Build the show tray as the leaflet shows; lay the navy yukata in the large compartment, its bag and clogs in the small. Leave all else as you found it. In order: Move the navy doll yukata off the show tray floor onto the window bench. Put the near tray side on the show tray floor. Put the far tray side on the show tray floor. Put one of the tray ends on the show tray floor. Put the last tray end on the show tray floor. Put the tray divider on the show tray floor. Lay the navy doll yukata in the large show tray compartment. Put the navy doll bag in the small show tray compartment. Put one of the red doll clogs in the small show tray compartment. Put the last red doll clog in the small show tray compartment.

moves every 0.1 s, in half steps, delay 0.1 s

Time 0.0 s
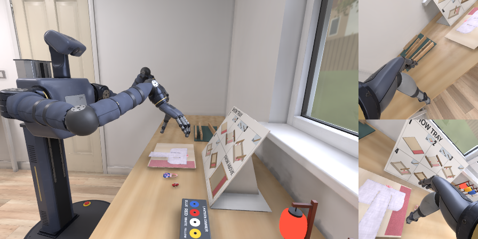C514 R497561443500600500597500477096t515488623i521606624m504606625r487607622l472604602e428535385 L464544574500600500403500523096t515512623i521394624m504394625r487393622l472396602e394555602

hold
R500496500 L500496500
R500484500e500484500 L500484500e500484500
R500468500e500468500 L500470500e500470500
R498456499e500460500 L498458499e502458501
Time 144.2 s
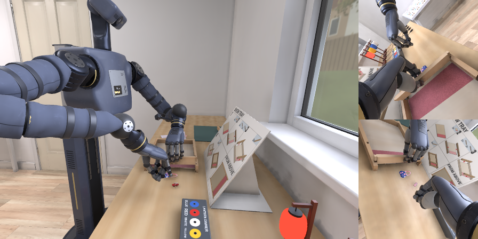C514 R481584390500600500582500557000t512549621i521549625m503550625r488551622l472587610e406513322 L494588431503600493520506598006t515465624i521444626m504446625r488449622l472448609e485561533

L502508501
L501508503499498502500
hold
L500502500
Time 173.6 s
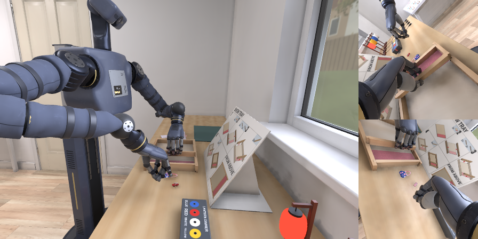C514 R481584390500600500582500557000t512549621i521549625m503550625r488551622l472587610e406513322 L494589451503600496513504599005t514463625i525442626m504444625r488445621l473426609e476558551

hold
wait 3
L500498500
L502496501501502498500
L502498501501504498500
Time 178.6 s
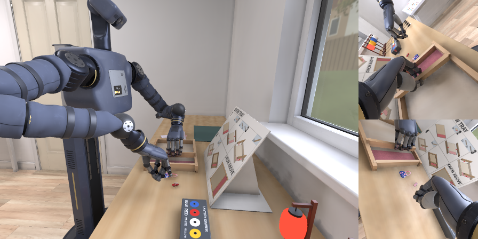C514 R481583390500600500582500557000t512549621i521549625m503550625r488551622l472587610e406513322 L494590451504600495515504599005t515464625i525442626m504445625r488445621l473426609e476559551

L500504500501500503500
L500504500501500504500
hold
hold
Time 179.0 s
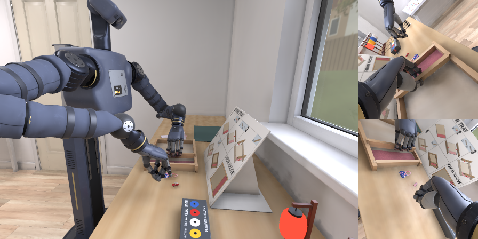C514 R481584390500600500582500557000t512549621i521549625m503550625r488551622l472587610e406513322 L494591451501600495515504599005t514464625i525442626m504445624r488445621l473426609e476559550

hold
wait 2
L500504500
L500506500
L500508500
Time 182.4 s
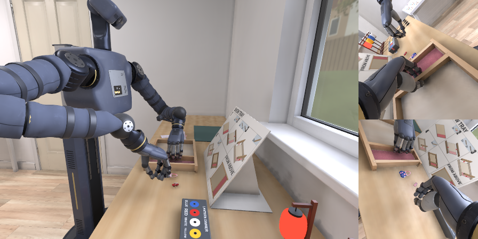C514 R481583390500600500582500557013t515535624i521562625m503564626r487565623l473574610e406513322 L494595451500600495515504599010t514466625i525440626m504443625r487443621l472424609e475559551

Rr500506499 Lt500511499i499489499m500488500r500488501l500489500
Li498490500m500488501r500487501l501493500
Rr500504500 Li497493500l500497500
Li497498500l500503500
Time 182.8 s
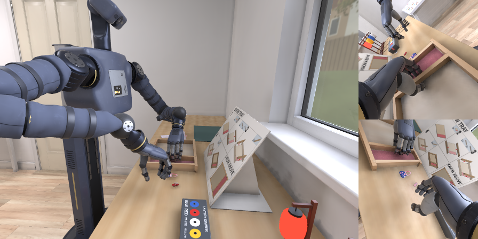C514 R481583390500600500582500557033t515523624i521571626m504571626r487571622l473574610e406513322 L494595451500600495515504599031t514476624i524429626m504431625r487431622l473415609e475559551

Lm500499500l500504500
Lr500499500l500505500
L500498500l500506500
R505494504 L500490500l500506500
R512490509 L500478500l500505500
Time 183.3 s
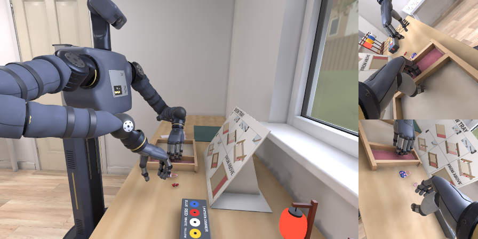C514 R481583390500600500582500557033t515522624i521571626m504571626r487572622l473574610e406513322 L494594451500600495515504599034t514478624i521429625m504429625r487428622l472421609e475559551

R520488516500504500500 L502464501
R524488522500510500500 L505452504500498500500
R528492527500514500500 L508448513500494500500
R530494530500518500500 L510452525500490500500
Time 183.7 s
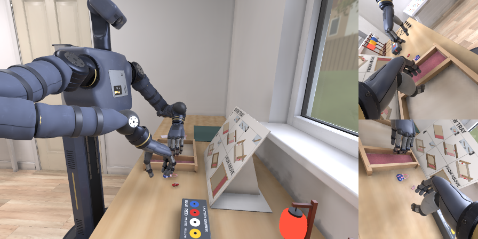C514 R485581393500600500584500554033t515522624i521571626m504571626r487572622l473574610e411516323 L494587451500600495514505599034t514478624i521429625m504429625r487428622l472426609e478557551

R529494532500522500500 L515468535502484501500
R526494533500522500500 L521486542502482501500
R526494533498520499500 L522496546502480501500
R527496531498520499500 L522496546502480501500
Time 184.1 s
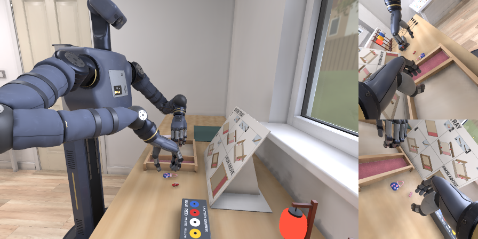C514 R491580400500600500591500541033t515522624i521571626m504571626r487572622l473574610e420525326 L498580459501600496504504600034t514478624i521429625m504429625r487428622l472426609e478553557

R529496532500520500500 L522494544502480501500
R528496529500520500500 L523494542500480500500
R525498526500518500500 L522494544500478500500
R520498522500516500500 L522494546502478501500
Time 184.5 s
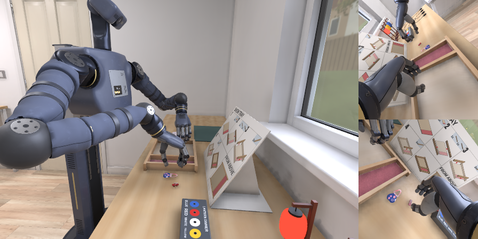C514 R497579407500600500597500526033t515522624i521571626m504571626r487572622l473574610e430533331 L503579468501600497488503599034t514478624i521429625m504429625r487428622l472426609e473548566

R515498516498512499500 L520494544501480503500
R511498510499506497500 L523494542501480503500e479480529
R504500506 L522496544502480501500
R499500502500502500500 L522496546503480499500
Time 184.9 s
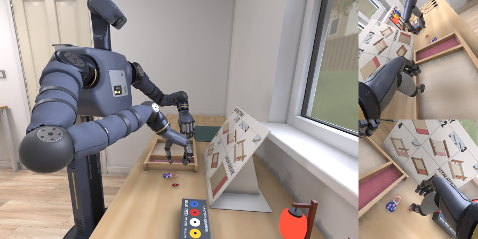C514 R501579410500600500598500517033t515522624i521571626m504571626r487572622l473574610e436537336 L508577478500600498472502596034t514478624i521429625m504429625r487428622l472426609e469543573

L522496544502480501500
L523496542502480501500
L523496542502478501500
L522494544502478501500
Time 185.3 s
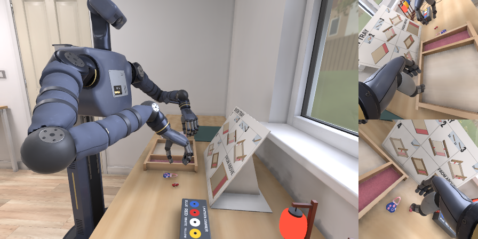C514 R501579411500600500599500516033t515522624i521571626m504571626r487572622l473574610e437538336 L513576488500600499458501591034t514478624i521429625m504429625r487428622l472426609e465536580

R500500500 L522494544502480501500
L522494544502480501500
L520494539500482500500
L513498534500486500500
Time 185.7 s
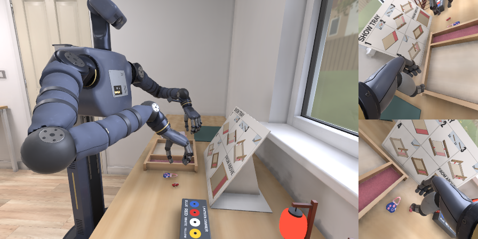C514 R501579411500600500599500516033t515522624i521571626m504571626r487572622l473574610e437538336 L518575498499600500444500583034t514478624i521429625m504429625r487428622l472426609e461528585

L510498525502490501500
L507498515502492501500
hold
hold
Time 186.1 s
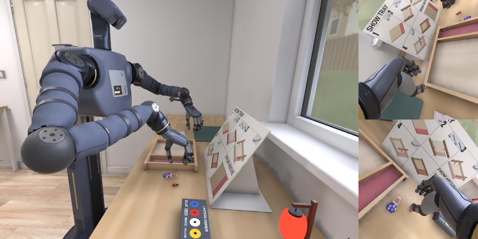C514 R501579411500600500599500516033t515522624i521571626m504571626r487572622l473574610e437538336 L520574503499600500437499577034t514478624i521429625m504429625r487428622l472426609e460523587

hold
B497500500
B486500500
L497500501 B472500500
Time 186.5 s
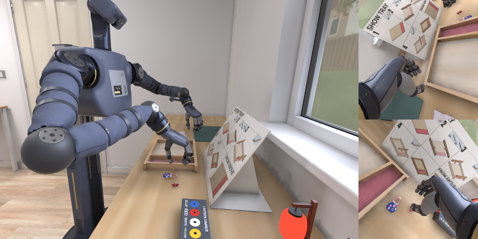C514 R500579411500600500599500516033t515522624i521571626m504571626r487572622l473574610e436538336 L520575504499600501436499577034t514478624i521429625m504429625r487428622l472426609e459523587

B459500500
B450500500
B443500500
B441500500
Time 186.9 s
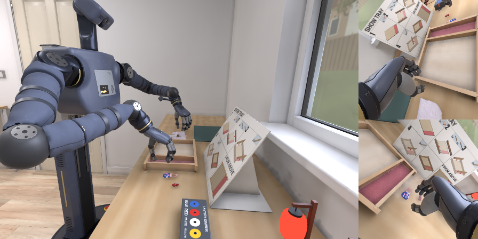C514 R481579415500600500599500516033t515522624i521571626m504571626r487572622l473574610e420538340 L501575508499600501436499577034t514478624i521429625m504429625r487428622l472426609e443523591

B444500500
B451500500
B460500500
L504502499500500500500 B473500499
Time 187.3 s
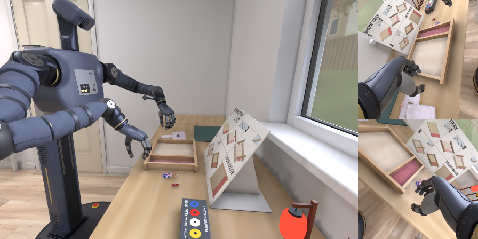C514 R458578421501600500599499516033t515522624i521571626m504571626r487572622l473574610e397538346 L478574514499600501436499577034t514478624i521429625m504429625r487428622l472426609e420523597

B487500500
B497500506
B501500520
B501500536
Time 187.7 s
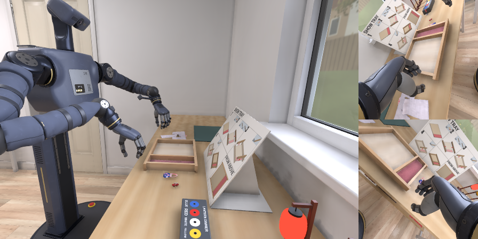C514 R454579423500600500598500518033t515522624i521571626m504571626r487572622l473574610e390538348 L473575516500600501435499576034t514478624i521429625m504429625r487428622l472426609e412523599

R499498504500498500500 L497498503 B500500551
L496498505 B500500561
B500500567
R502500501 B500500567
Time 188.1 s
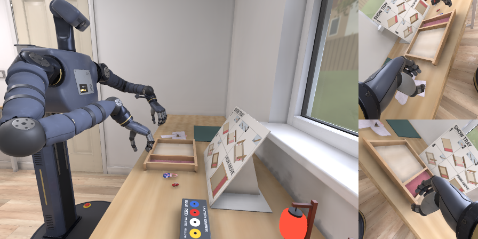C514 R461578440500600500594500534033t515522624i521571626m504571626r487572622l473574610e408538353 L464574535499600500424499565034t514478624i521429625m504429625r487428622l472426609e393522606

B500500564
B500500557
B500500547
B500500532
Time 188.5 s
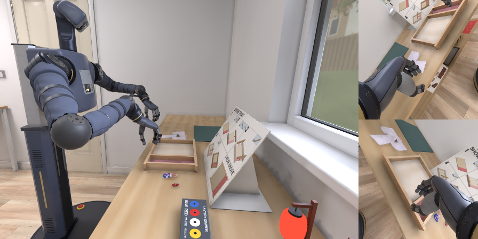C514 R466579458500600500587500549033t515522624i521571626m504571626r487572622l473574610e430538366 L452575552499600500414499551034t514478624i521429625m504429625r487428622l472426609e367522610

B500500516
R499502496 L501500496
R499500496 L501500496
hold
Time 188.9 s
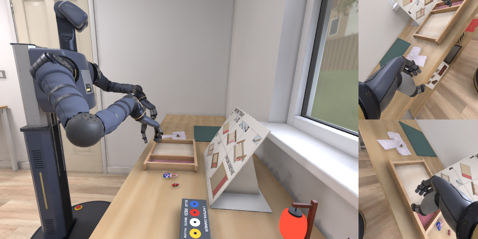C514 R466579464500600500584500555033t515522624i521571626m504571626r487572622l473574610e437538370 L447575557499600500411499546034t514478624i521429625m504429625r487428622l472426609e358522610

hold
hold
R505500510 L512502502
R511500521 L524502504
